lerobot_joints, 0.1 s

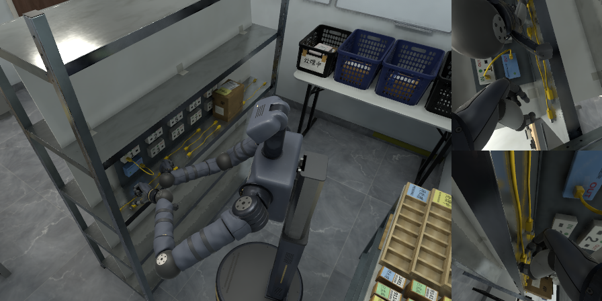R joints 40 -2 -50 68 -35 -113 27, 563 -160 11, -26 -78 -57, 95 -32 0, 10, tips 14 29 125, 15 65 126, 6 43 74, -10 40 66, -21 39 60. L joints 60 41 -80 107 8 -51 4, 627 127 81, 74 35 -57, -43 91 0, 13, tips 15 -27 124, 15 -66 126, 7 -44 74, -10 -40 66, -21 -39 60. Torso joints 755. Base. Camera -26 844 1266, 21 -68 -70, -95 -30 1
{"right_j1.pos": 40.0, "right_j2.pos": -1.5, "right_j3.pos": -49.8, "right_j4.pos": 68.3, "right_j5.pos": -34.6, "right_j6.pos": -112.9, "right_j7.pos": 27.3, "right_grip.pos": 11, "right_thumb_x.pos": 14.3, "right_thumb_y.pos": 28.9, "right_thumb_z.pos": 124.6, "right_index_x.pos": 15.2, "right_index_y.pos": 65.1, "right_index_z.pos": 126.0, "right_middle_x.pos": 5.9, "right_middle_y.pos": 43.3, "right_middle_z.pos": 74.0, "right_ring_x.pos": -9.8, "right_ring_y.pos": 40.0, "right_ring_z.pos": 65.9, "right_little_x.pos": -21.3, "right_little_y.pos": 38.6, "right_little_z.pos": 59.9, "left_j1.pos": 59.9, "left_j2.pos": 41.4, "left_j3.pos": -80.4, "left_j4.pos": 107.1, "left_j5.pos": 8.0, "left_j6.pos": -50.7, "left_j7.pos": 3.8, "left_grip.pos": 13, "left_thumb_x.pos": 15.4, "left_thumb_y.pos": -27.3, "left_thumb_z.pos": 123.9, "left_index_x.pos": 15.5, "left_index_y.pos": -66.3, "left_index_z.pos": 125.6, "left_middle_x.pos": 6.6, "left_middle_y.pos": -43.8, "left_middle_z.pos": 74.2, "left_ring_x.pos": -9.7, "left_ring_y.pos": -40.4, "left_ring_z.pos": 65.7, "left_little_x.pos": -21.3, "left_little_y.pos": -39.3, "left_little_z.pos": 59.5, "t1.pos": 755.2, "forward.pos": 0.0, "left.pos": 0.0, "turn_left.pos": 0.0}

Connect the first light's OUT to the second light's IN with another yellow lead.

{"right_j1.pos": 39.9, "right_j2.pos": -1.5, "right_j3.pos": -49.8, "right_j4.pos": 68.2, "right_j5.pos": -34.5, "right_j6.pos": -112.8, "right_j7.pos": 27.3, "right_grip.pos": 2, "right_thumb_x.pos": 15.3, "right_thumb_y.pos": 34.4, "right_thumb_z.pos": 124.6, "right_index_x.pos": 16.2, "right_index_y.pos": 57.5, "right_index_z.pos": 126.0, "right_middle_x.pos": 5.7, "right_middle_y.pos": 43.5, "right_middle_z.pos": 74.2, "right_ring_x.pos": -9.8, "right_ring_y.pos": 40.0, "right_ring_z.pos": 65.8, "right_little_x.pos": -21.1, "right_little_y.pos": 38.6, "right_little_z.pos": 60.0, "left_j1.pos": 59.9, "left_j2.pos": 41.4, "left_j3.pos": -80.4, "left_j4.pos": 107.0, "left_j5.pos": 8.0, "left_j6.pos": -50.7, "left_j7.pos": 3.8, "left_grip.pos": 13, "left_thumb_x.pos": 15.5, "left_thumb_y.pos": -26.9, "left_thumb_z.pos": 124.1, "left_index_x.pos": 15.4, "left_index_y.pos": -66.0, "left_index_z.pos": 125.6, "left_middle_x.pos": 6.5, "left_middle_y.pos": -43.9, "left_middle_z.pos": 74.3, "left_ring_x.pos": -9.8, "left_ring_y.pos": -40.6, "left_ring_z.pos": 65.7, "left_little_x.pos": -20.9, "left_little_y.pos": -39.3, "left_little_z.pos": 59.0, "t1.pos": 755.2, "forward.pos": -0.1, "left.pos": 0.0, "turn_left.pos": 0.0}
